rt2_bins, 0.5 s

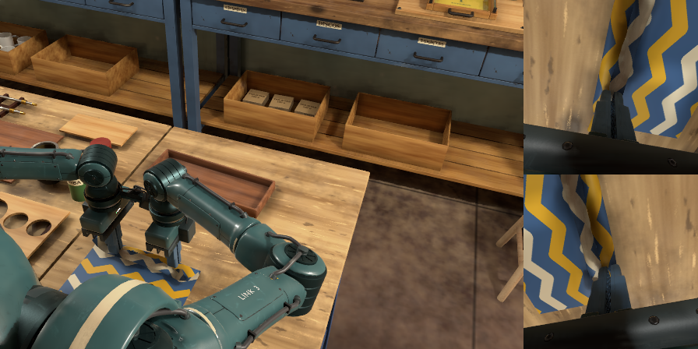R 456 -50 26, 0 0 -100, 100 0 0, 3. L 446 78 26, 0 -1 -100, -100 -1 0, 3. Base. Camera -148 -415 816, 74 23 -63, 33 -94 4

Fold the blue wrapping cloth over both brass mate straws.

0 121 128 128 128 128 128 240 121 128 127 128 128 128 240 128 128 128
